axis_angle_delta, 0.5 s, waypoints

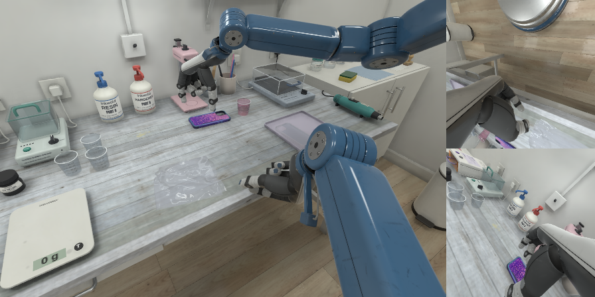R 820 -497 132, 0 -1 -100, 94 -35 1, 71, tips 21 5 177, 31 128 178, 7 68 140, -16 62 132, -32 61 120. L 579 -207 55, 85 -26 -46, 53 41 74, 9, tips 22 -44 176, 22 -88 178, 9 -62 105, -14 -57 94, -30 -56 85. Camera 546 229 507, 19 -77 -61, -97 -25 0

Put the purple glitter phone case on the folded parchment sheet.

right position: -0.2 -1.1 -1.5; rotation: -0.05 0.10 -0.99 4.7; gripper: 10.4; thumb: 0.0 -0.4 0.0; index: -0.1 0.3 0.0; middle: -0.1 5.9 3.7; ring: -0.2 6.2 4.1; little: -0.8 7.3 3.3
left position: 0.0 0.0 0.0; rotation: 0.25 -0.21 -0.94 0.3; gripper: 0.9; thumb: 0.0 0.0 0.0; index: 0.0 0.0 0.0; middle: 0.0 0.0 0.0; ring: 0.0 0.0 -0.1; little: 0.0 0.0 0.0
